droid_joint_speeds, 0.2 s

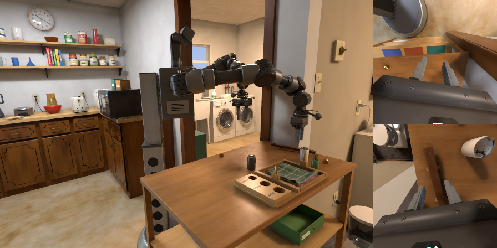R joints 99 10 -131 50 -63 31 2, 679 -247 938, 0 0 -100, -74 -67 0, 46. L joints 111 -5 -105 100 -70 18 118, 439 -33 1026, 0 0 -100, 97 22 0, 38. Torso joints 764. Base. Camera 35 -1269 1273, 5 98 -21, 100 -6 -4

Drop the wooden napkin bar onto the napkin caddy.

[-0.13, 0.00, 0.01, -0.03, 0.08, -0.08, 0.02, 0.58, 0.00, 0.00, 0.00, -0.01, 0.00, 0.00, -0.01, 0.66, 0.000, 0.000, 0.000, 0.00]
